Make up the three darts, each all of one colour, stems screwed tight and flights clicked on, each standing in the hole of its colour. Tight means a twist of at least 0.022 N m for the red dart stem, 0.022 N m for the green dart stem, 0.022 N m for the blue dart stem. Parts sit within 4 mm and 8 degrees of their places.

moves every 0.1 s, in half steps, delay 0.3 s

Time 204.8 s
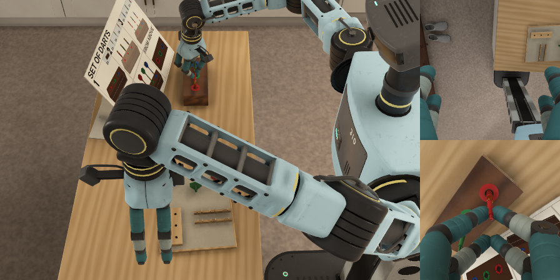C551 R485773537497600509417503444001t518493631i519509631m481507631r481494631e558704541 L475667344502600499496501600112t519566631i519434631m481434631r481566631e543651335

hold
Rt500504498i500494498m500496498r500505498
Rt500501499i500498499m500499499r500502499
Rt500499500i500501500m500501500r500499500
Rt500497500i500503500m500503500r500496500
Rt500495500i500505500m500505500r500495500
Rt500494500i500506500m500505500r500494500
Rt500496500i500502500r500495500
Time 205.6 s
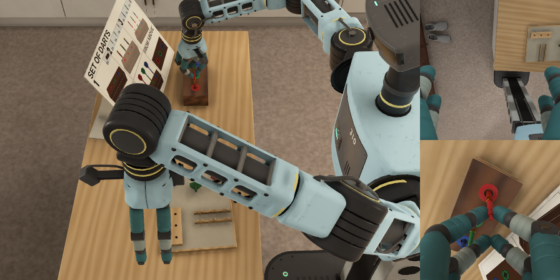C551 R485773537499600509410503456003t518491631i519511631m481508631r481493631e558704541 L475667344502600499496501600112t519566631i519434631m481434631r481566631e543651335

hold
R501496498500492500500m500501500
R498494493500452500500e497494500
R492490488500408500500t500501500
R489488481500374500500
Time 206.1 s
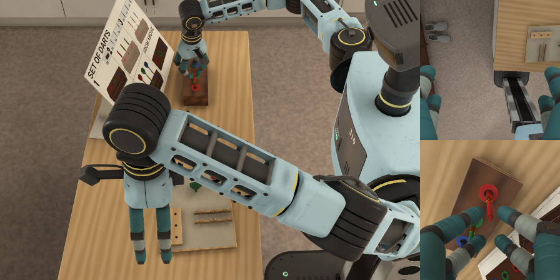C551 R485773537499600509411503455013t518485631i519515631m481513631r481487631e558704541 L475667344502600499496501600112t519566631i519434631m481434631r481566631e543651335

R492490478500362500500
R498494478502360501500
R500496477502360501500
R505498478500360500500
R508498481500358500500
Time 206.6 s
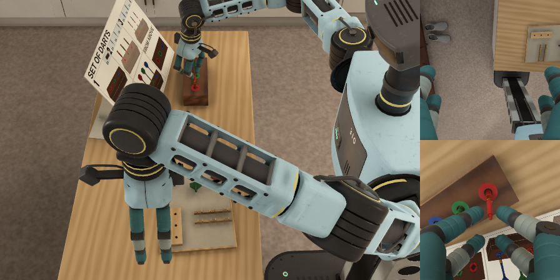C551 R483772537493600507456503410012t518486631i519514631m481514631r481486631e558703541 L475667344502600499496501600112t519566631i519434631m481434631r481566631e543650334

R512498482500358500500
R515498484500358500500e497496500
R518498487500360500500e494496501
R522498489500360500500e496496499
R523498493502360501500e494498501
